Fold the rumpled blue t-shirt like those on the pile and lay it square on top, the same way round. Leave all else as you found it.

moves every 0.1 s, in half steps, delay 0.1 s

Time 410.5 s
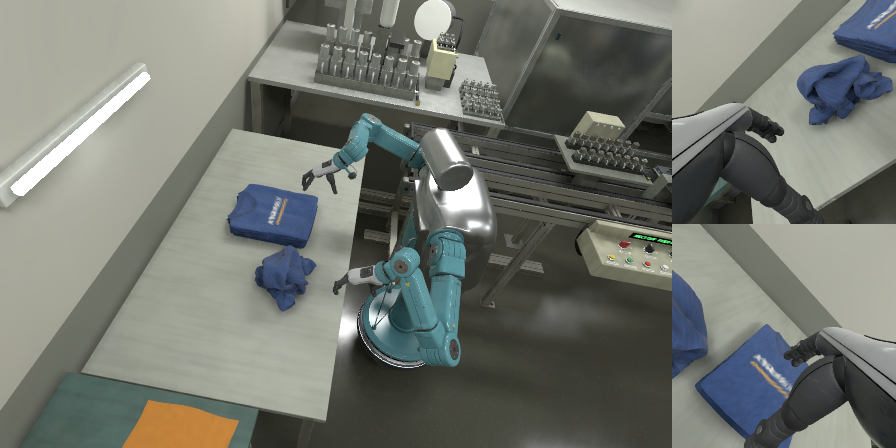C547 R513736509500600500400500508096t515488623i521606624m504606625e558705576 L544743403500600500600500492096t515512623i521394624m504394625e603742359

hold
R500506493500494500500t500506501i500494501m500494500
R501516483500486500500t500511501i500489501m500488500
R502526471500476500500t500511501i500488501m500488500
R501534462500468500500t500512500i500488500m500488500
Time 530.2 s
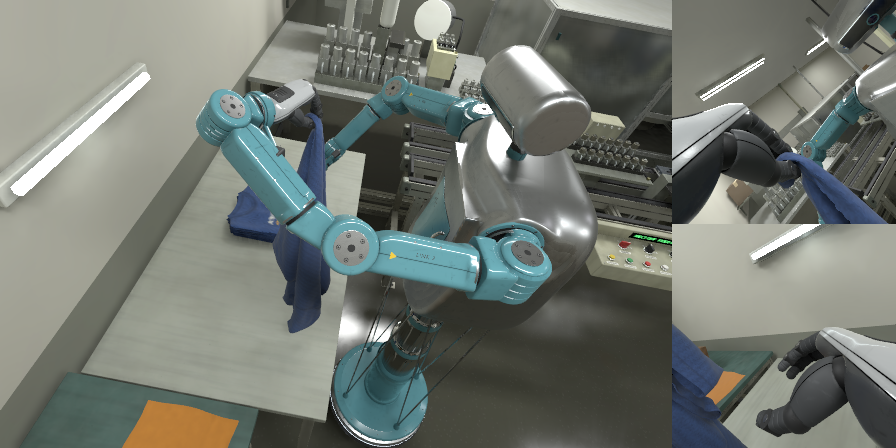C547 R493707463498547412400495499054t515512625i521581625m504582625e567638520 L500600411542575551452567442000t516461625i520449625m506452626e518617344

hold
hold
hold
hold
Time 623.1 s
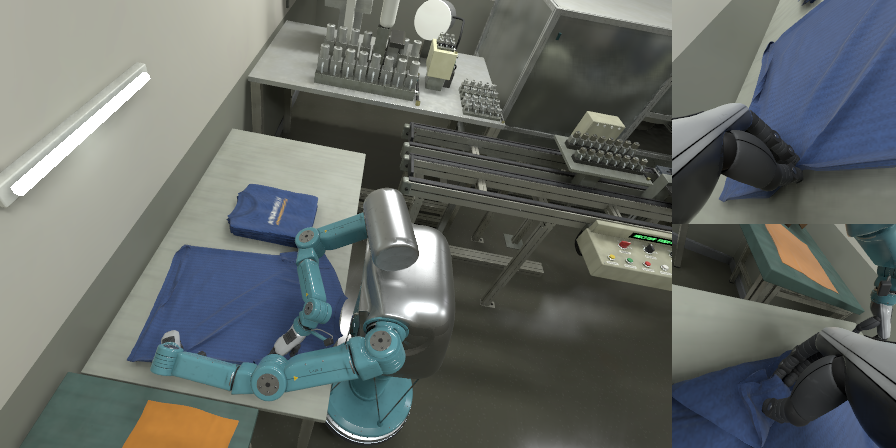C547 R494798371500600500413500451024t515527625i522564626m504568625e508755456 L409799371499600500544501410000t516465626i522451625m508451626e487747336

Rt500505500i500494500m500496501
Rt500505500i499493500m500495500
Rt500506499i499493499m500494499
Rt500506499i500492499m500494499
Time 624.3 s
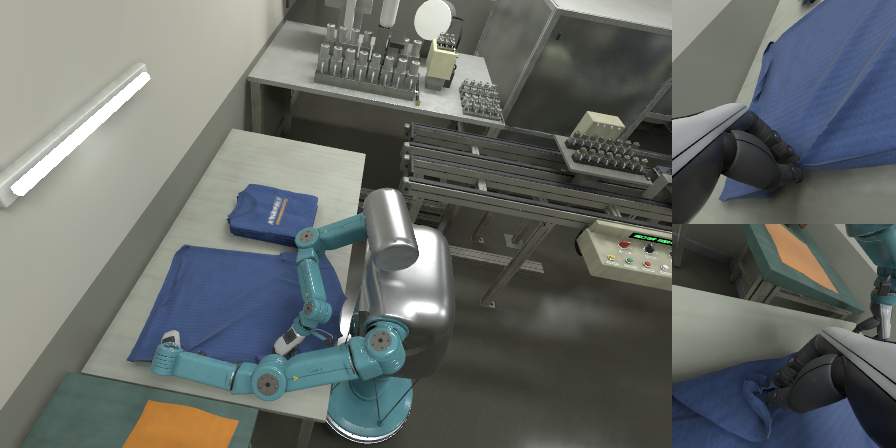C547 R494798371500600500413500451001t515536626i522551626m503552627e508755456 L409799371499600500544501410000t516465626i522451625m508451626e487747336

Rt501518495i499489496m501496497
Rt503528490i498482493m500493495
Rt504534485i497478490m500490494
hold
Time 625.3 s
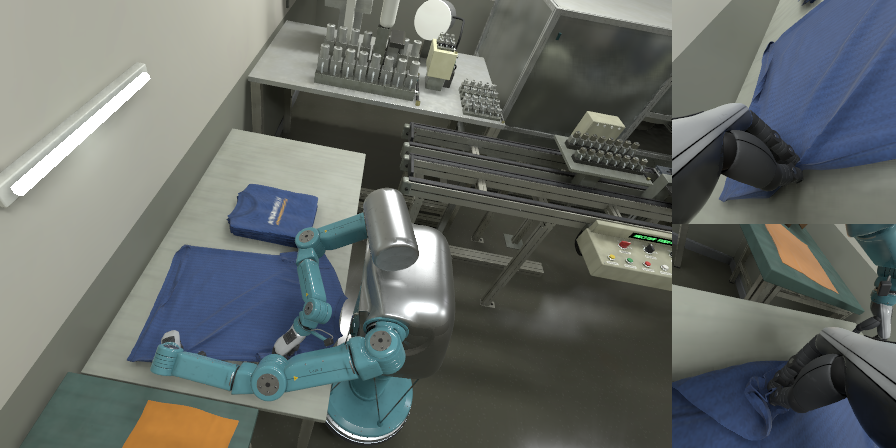C547 R494798371500600501413500451000t513539625i522547625m504551625e508755456 L409799371499600500544501410000t516465626i522451625m508451626e487747336

hold
hold
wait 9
R497490499497498499500 L500500500
R496476500494494497500 L501494502499502498500
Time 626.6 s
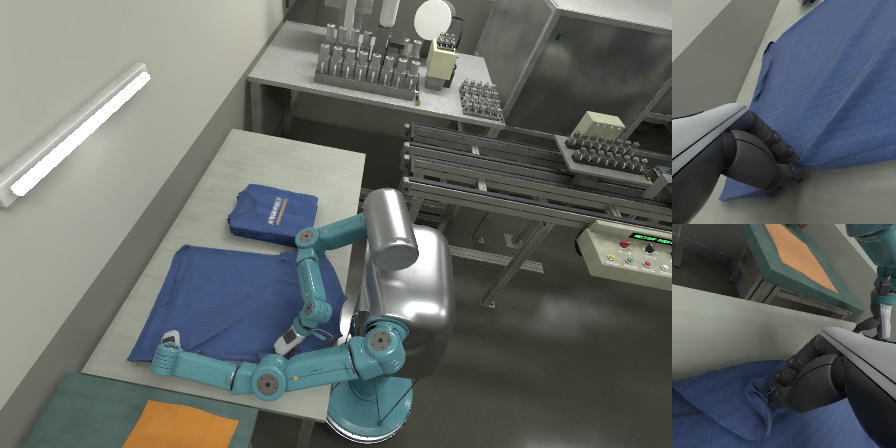C547 R494797371500600500413500450000t513538625i522547624m505551626e508754457 L409799371499600500544500410000t516465626i522451625m508451626e487747336

R492462502491492493500 L500486504499506498500
R492452502490490494500 L500478507499508498500m497512493
R490450503489490493500e486468527 L501474509502508499500
R489450504488488491500e482454532 L502474511500508500500
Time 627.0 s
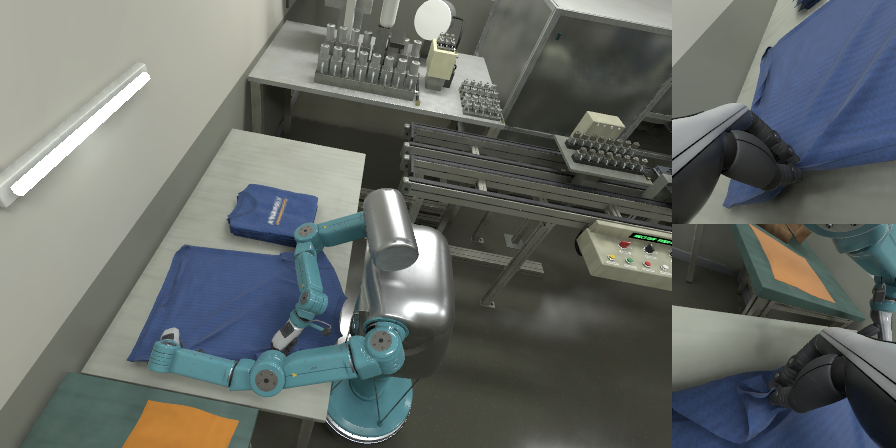C547 R493788371505600493417500445000t513538625i522547624m505551625e505750461 L409795372501600500540500408000t515465626i522451625m503451626e485744338

R488452507487486489500e482450536 L501474513500510500500
R488452507487488489500e486454536 L502476515500512500500
R487456510488488491500e491466531 L503478517500510500500
R489460509490490492500 L503480517500510500500
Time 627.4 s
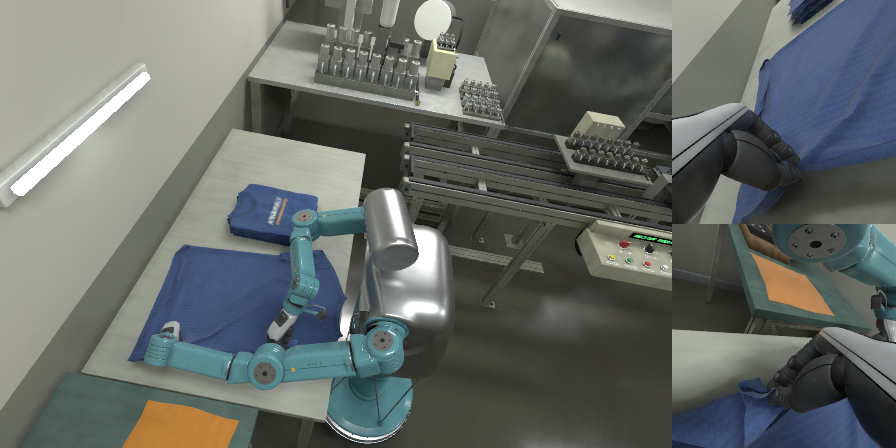C547 R490778373513598485422500437000t513538625i522547624m505551625e502741469 L409790375500600500533500406000t515465626i522450625m502452626e484740341

R491470508491492493500 L502486515500508500500
R491478505492494495500 L500488512
R497490502 L500494504499502498500
R498498501
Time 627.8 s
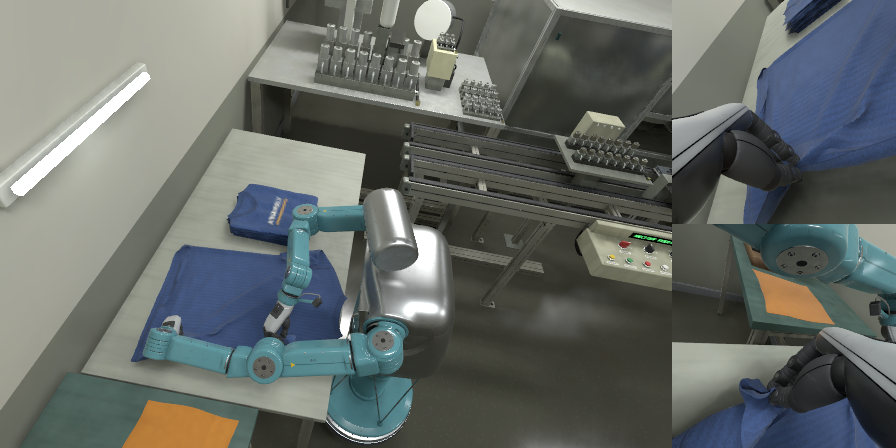C547 R489773374517597480425500434000t513538625i522547624m505551625e502740472 L410787378501600500529500404000t515465626i522450625m502452626e483737344

hold
hold
hold
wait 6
R500494507499500498500 L500498504499506503500
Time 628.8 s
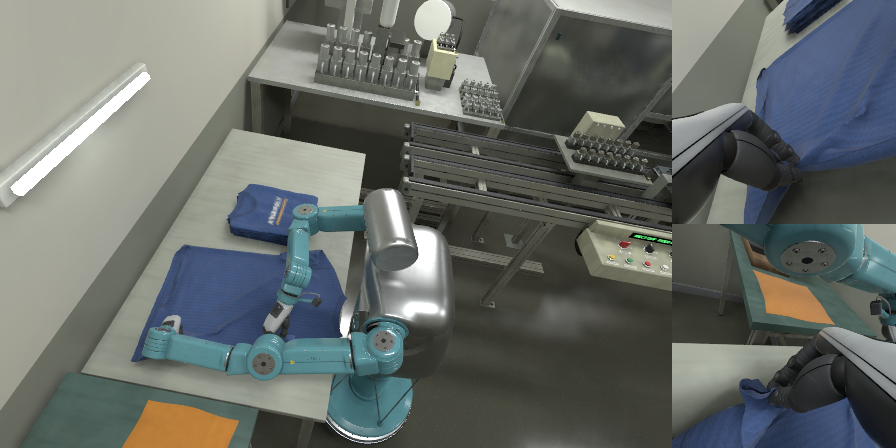C547 R489773374517597480425500434000t513538625i522547624m505551625e502740472 L410787378501600500529499404000t515465626i522450625m502452626e483736345

R502488515498502497500 L502494511499512505500
R503484524495502496500 L503490517498516508500
R501484530492504495500 L504490519496520509500
R502486531494504494500 L504492519494522510500
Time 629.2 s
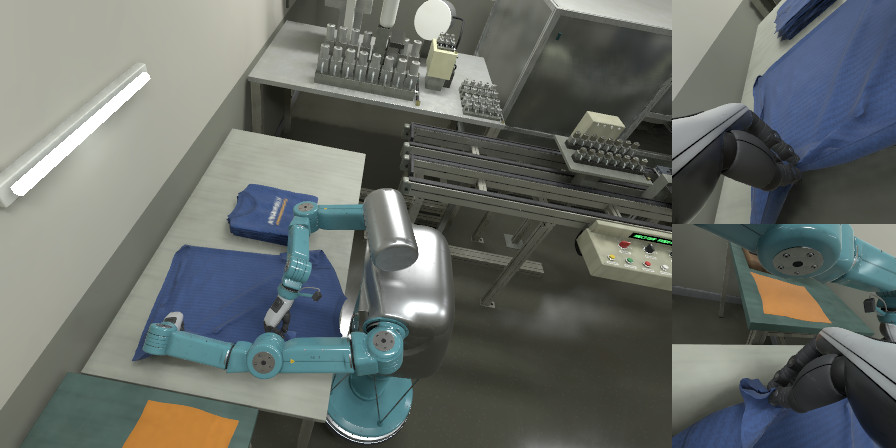C547 R490770378519595477424500435000t513538625i522547624m505551625e503740477 L410786380495600498518499402000t515465626i522450625m502452626e483736346

R503488533494504494500 L505492520494522510500
R503492533494504494500 L505496520494522510500
R502496531493504492500 L505496520494522510500
R502498534493504492500 L504496519496522509500
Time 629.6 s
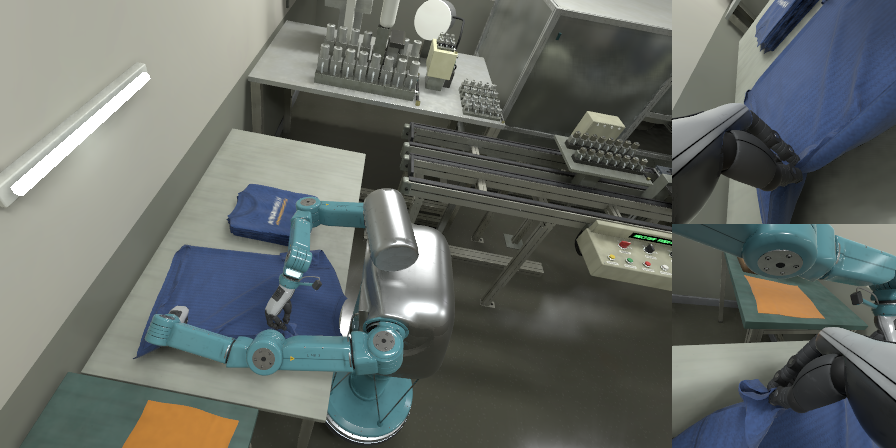C547 R490768385522593472422500438000t513538625i522546624m505551625e505742485 L411784385487599495502496400000t515465626i522450625m502452626e483735348

R502498534494504494500 L504498519496522509500
R502498534494504494500 L505500520494522510500
R502502534494504494500 L505500520494520510500
R503506536492506495500 L504502519495512508500
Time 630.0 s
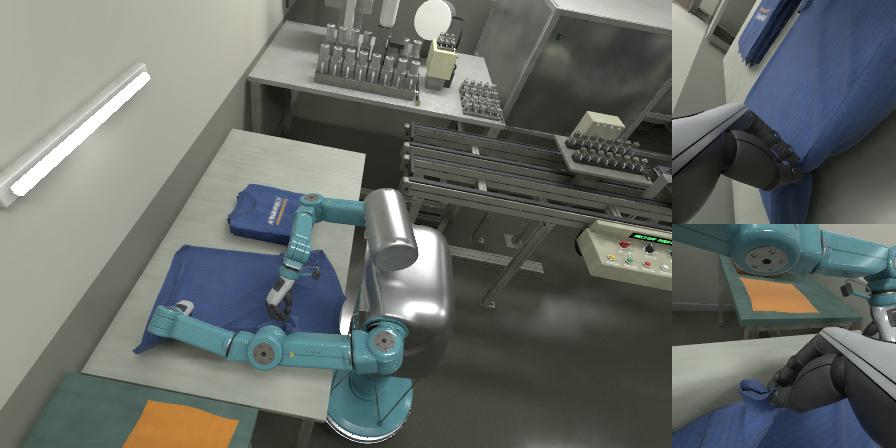C547 R491768392525591467420501440000t513538625i522546624m506551625e508744493 L411784389479598495487492401000t515465626i522450625m502452626e483735351

R502508538490508494500e526512547 L505504520496504505500
R503514540491510493500 L504506523496502505500
R504520542491510493500 L504508523496500505500
R503526540491510493500 L504510523496500505500
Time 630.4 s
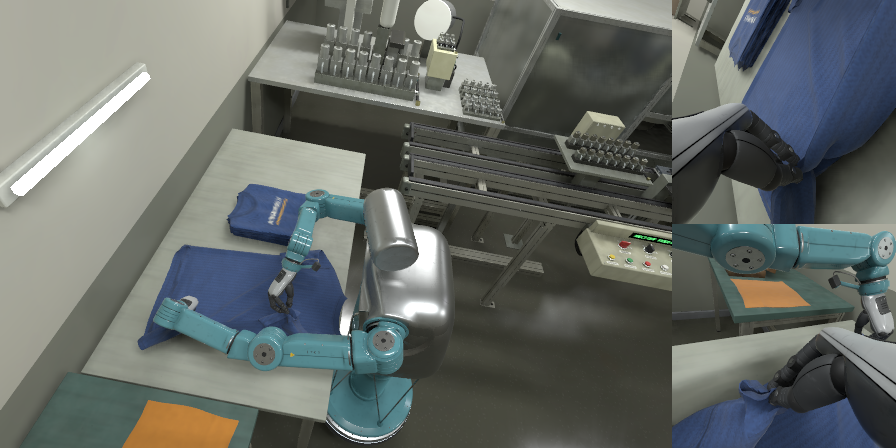C547 R491770400527587459416500446000t513538625i522546624m506551625e514748503 L412785393475597492485488402000t516465626i522450625m502452626e483738351

R503530540491510493500 L503512521496500505500
R504532537490510494500 L503512521496502505500
R504532537491512496500 L504514519496502505500
R503532536491512496500 L503512517496500505500
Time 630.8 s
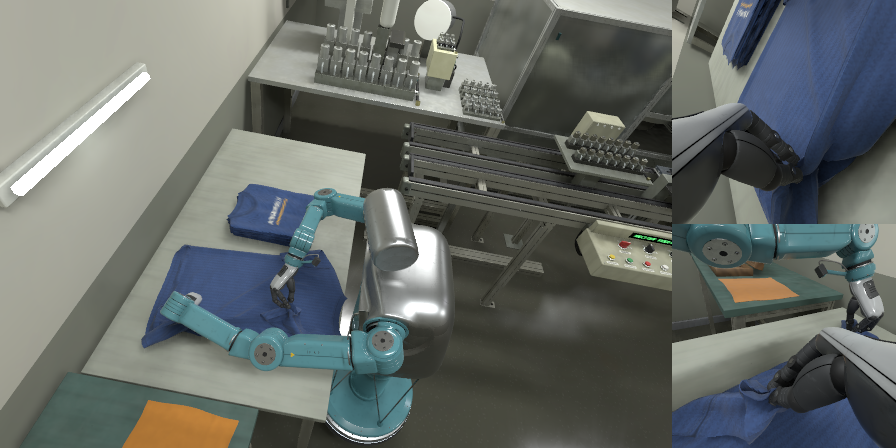C547 R492777408526583451412500452000t513538625i522546624m506551626e523753511 L413788398472595489485484402000t516465626i522450625m502452626e484741352

R502532531490512494500 L504512514498500504500m503510494
R503534528490512494500 L504514514498500504500
R503536528490512494500 L503516512498502504500
R504538526488512495500 L502518511498502504500
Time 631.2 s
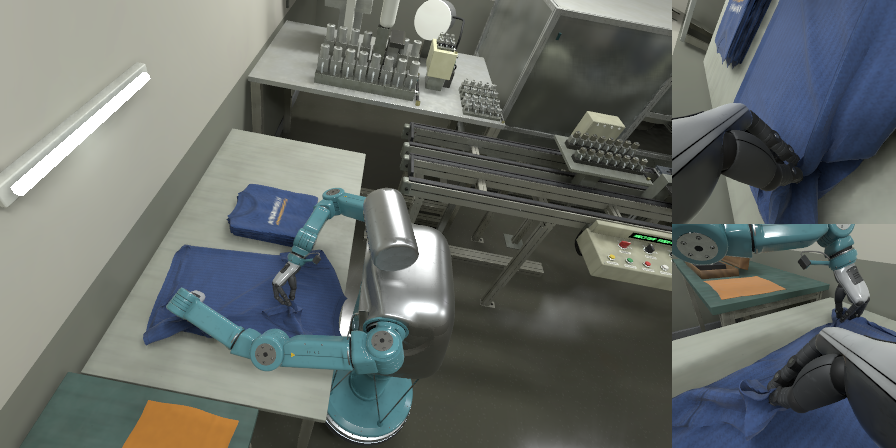C547 R493784414525578443408500460000t512538625i522546624m506551626e533758518 L413791400469594487485482403000t516465626i522450625m503452626e485743353

R503540524488512495500 L502518511
R503538521490512494500 L501518509499500503500
R504534519491510496500 L500516507498500504500
R504528511494508497500 L501514506
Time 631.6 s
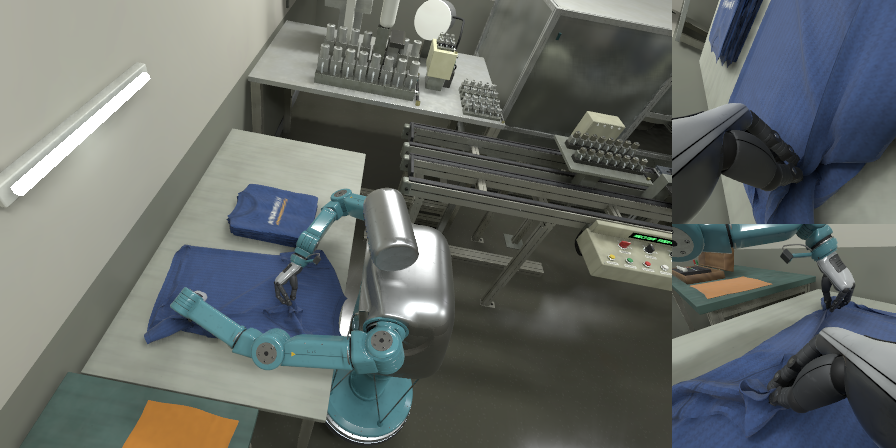C547 R493791418522573435405500468000t512538625i522546624m506551626e542762521 L413794402467593486486480403000t516465626i522450625m503452626e485745354

R502522508495506499500 L502510503
hold
R501504502
hold
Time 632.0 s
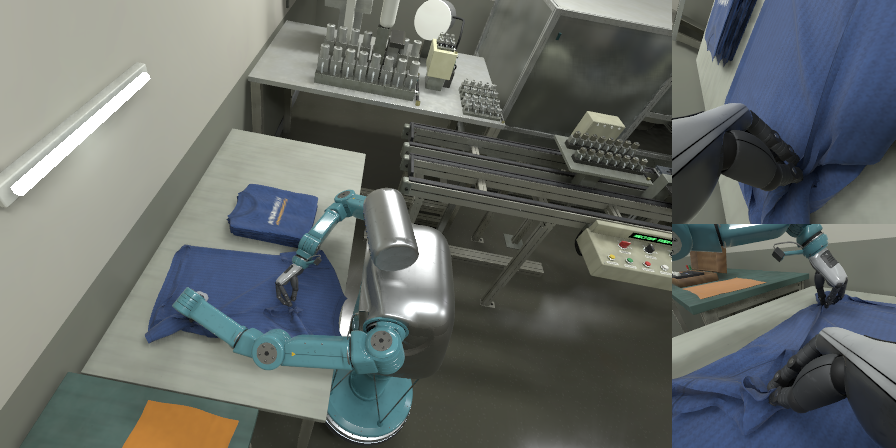C547 R494794419521571433404500470000t512538625i522546624m506551626e544763522 L414796403467593486486480403000t516465626i522450625m503452626e485746354

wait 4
R500502504 L499502503
R502504508
R504506511 L499502503
R504506511 L501502502
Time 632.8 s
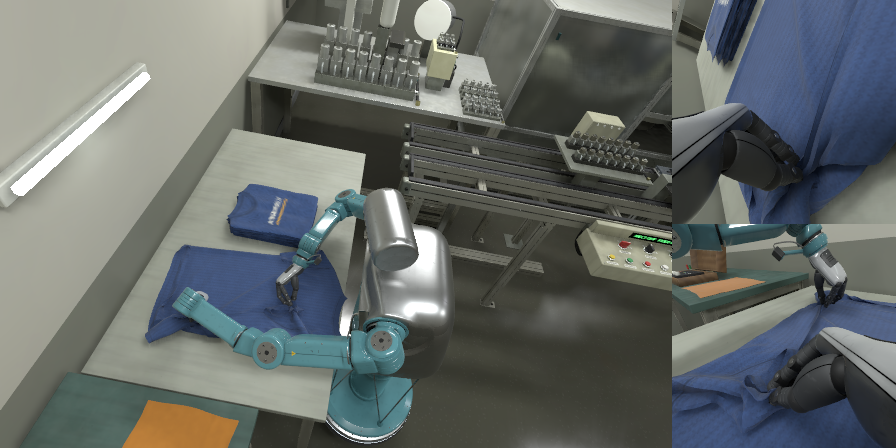C547 R494795421521571432404500470000t512538625i522546624m506551626e545763523 L413796403467593486486480403000t516465626i522450625m503452626e485745355

R504504511 L501502502
R503504510 L501504502
hold
R502502503
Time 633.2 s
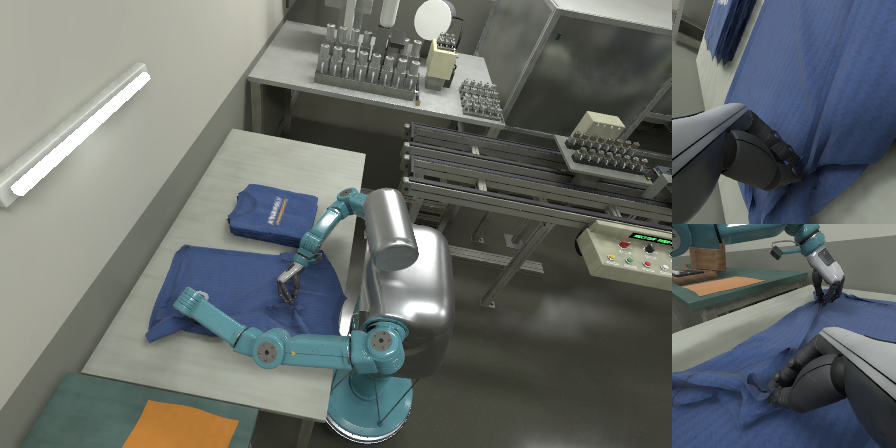C547 R495796422521571432404500470000t512538625i522546624m506551626e547762524 L414796404467593486486480403000t516465626i522450625m503452626e486746355

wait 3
Lt503465485
Rt505527489i498487494m499493496 Lt502471488i497516492m501507495
Rt504510495i499502499m499503498 Lt501488495i499501498m501495499
Rt503493499i500515502m499511500 Lt499504499i499488501m501487500
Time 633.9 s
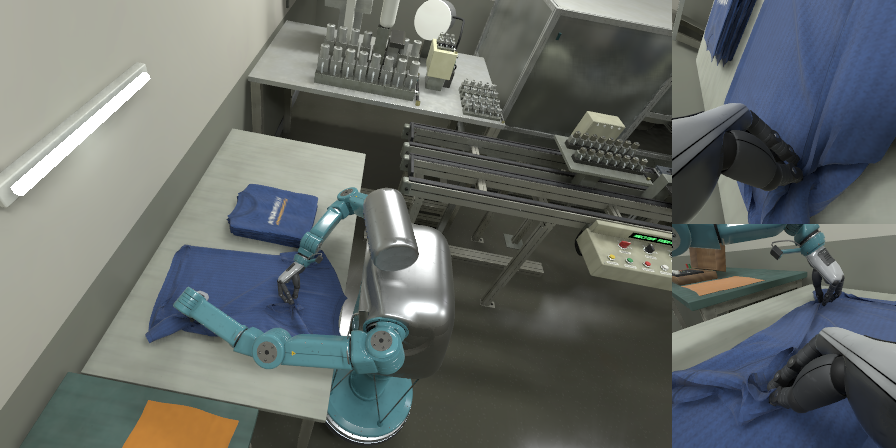C547 R495796423521571432404500470000t511538625i520547625m505552626e547762524 L414796404467593486486480403000t516465626i522450626m503451626e486746355

Rt504488500i501518502m500512500 Lt499509499i499485500m501484500
Rt504486500i501518500m500513500 Lt499511500i499484500m500486500
Rt501492500i500509499m500506500 Lt500507500i500492499m500493500
Rt500498500i500503499 Lt500502500i500498500
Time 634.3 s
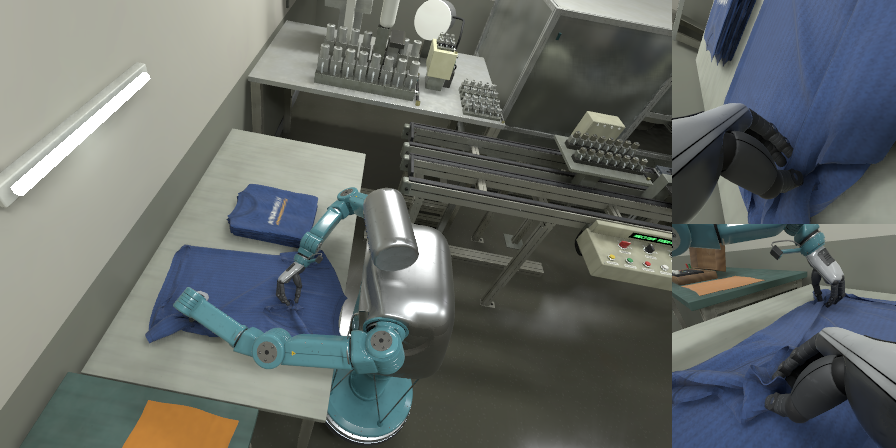C547 R495796423521571433404500470023t515527624i521566626m504566625e547762524 L414796403467593486486480403023t515472624i521434626m504434625e486746355

Ri500499500
hold
hold
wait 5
R498488515 L502490515
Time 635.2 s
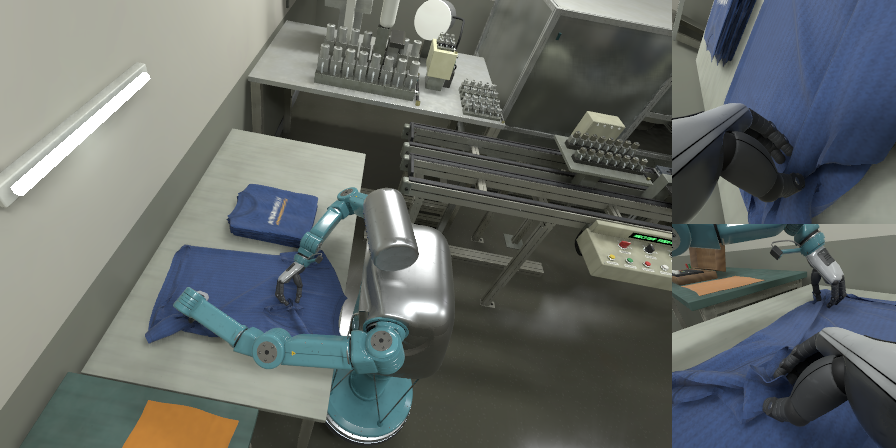C547 R495796423521571432404500471025t515527624i521566625m504567625e547762524 L414796404467593486485480403024t515473624i521433626m504433625e486746355

R494474534 L502478527
R493458546e510448533 L501456525
R492444549 L498438513
R489436544503500501500 L492430502501500502500
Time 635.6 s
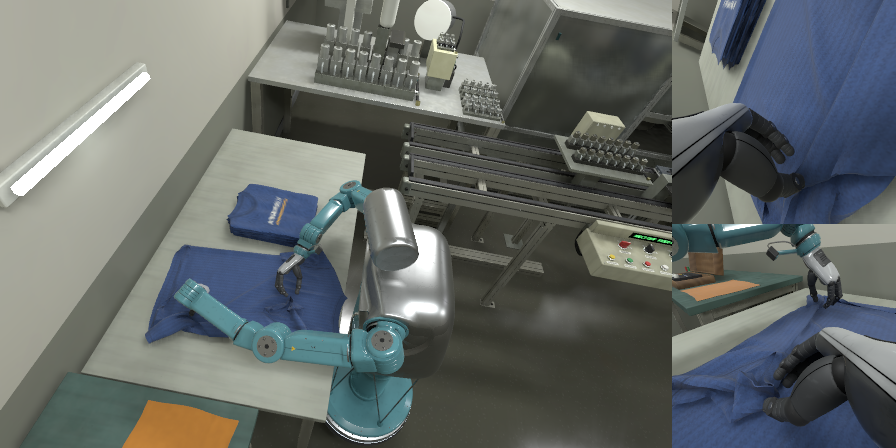C547 R493788431521571433404500471025t515527624i521566625m504567625e549752530 L414788408466593486485480403024t515473624i521433626m504433625e485741358

R484434540506500503500 L488438500504500502500
R478438537516498507500 L486452492509500507500
R472440535523496512500 L486462480512502512500
R466444532527496514500 L486470464513502513500e498514441
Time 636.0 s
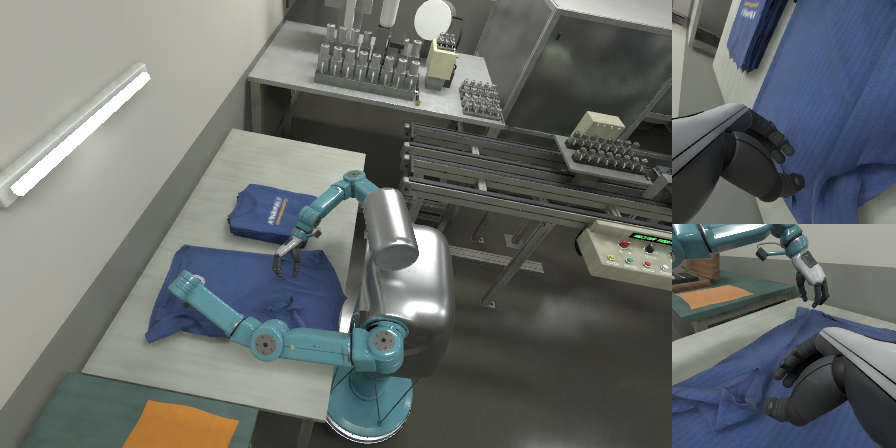C547 R489774440517578441405498469025t515527624i521566625m504567625e548743533 L411777406462592491486484402024t515473624i521433626m504433625e484738354

R458446532528498516500 L482474455514502512500
R451448531528498516500 L481478444514502512500
R444450531528496516500 L478482436514500512500
R443458525527496514500 L478488432514500512500
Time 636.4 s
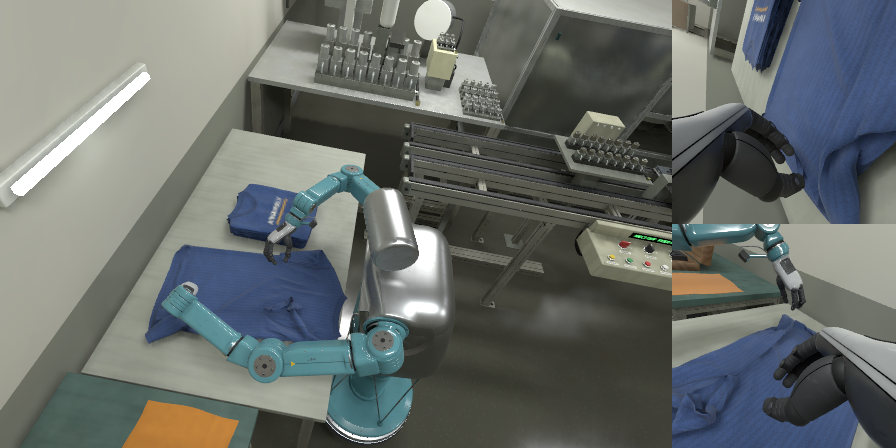C547 R478764447509590458406493466025t515527624i521566625m504567625e542737532 L406771395453588500486493401024t515473624i521433626m504433625e484741341

R447466520523498512500 L481494432513502511500
R456474517519498509500 L485496444510502508500
R466482513514498508500 L488498460506500506500
R481492507508500505500 L492498479
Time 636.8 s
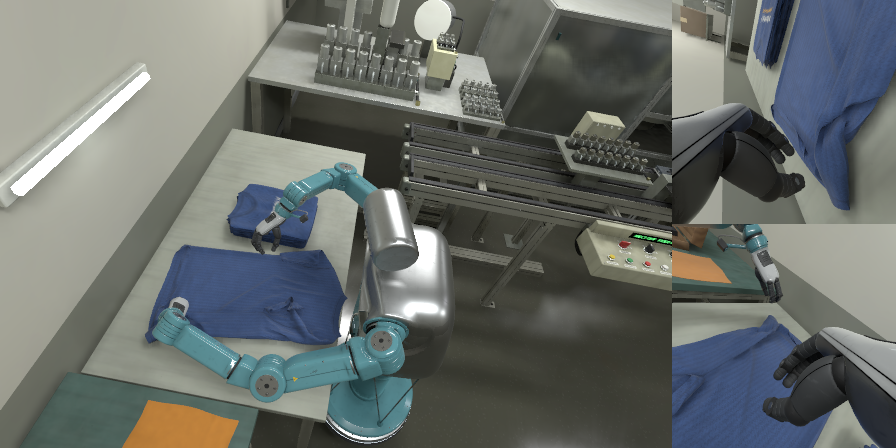C547 R469758451503596472407492464025t515527624i521566625m504567625e535733529 L403770384448585507486500401024t515473624i521433626m504433625e486744333

R494498501 L498500492
hold
hold
R500500500 L492502502502494499500t500502500i500498500m500498500
L481504504503484501500t500508500i500492500m500493500
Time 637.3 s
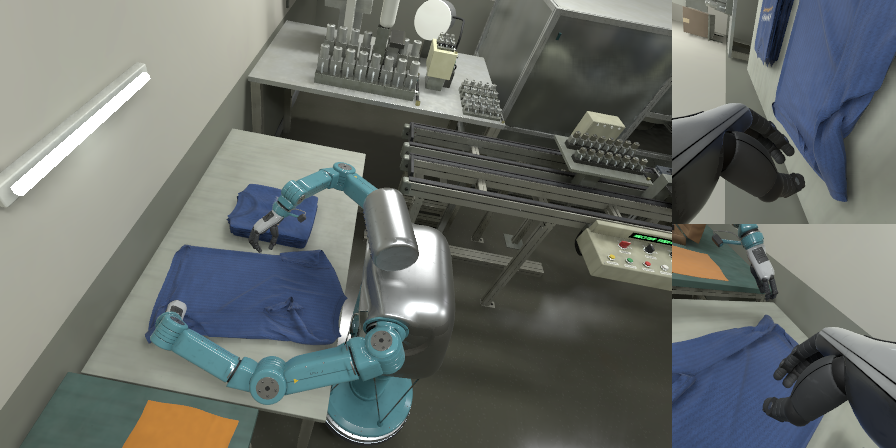C547 R468758452502596473407491464025t515527624i521566625m504567625e534733528 L402770383447585507486500401025t515473624i521433626m504433625e486744333

L474506506505476501500t500512500i500489500m500489500
L471510506505472501500
L471516506504470500500
L473520505504468500500
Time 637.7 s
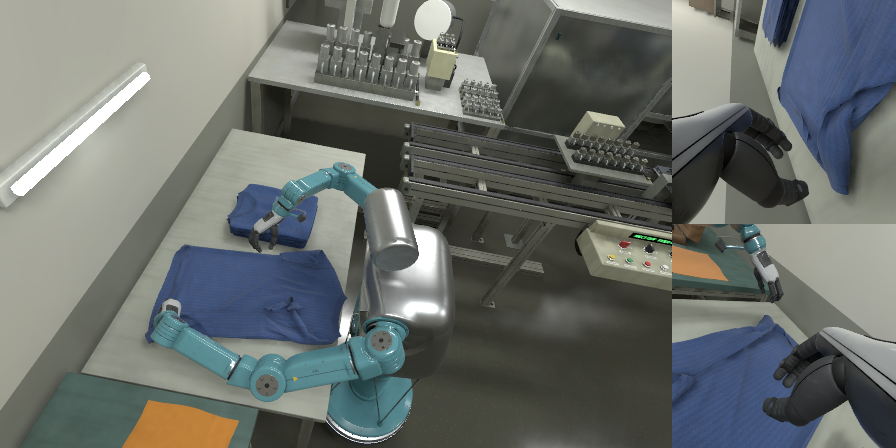C547 R468758452502596473407491464025t515527624i521566625m504567625e534733528 L397772383447585501504503400046t515484624i521423626m504423626e486744336

L474524504505468501500
L475526505505468501500
L477528504505470501500
L481530504505470501500
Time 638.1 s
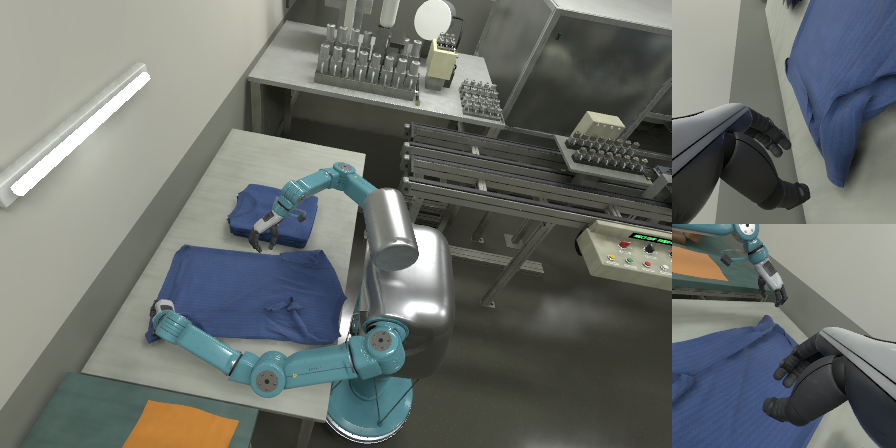C547 R468758451502596473407491464025t515527624i521566625m504567625e534733528 L391777384448585492527507404048t515485624i521422626m504422626e486747339

L483536503505468501500
L485538502505470501500
L487540501504474502500
L489542502503480501500
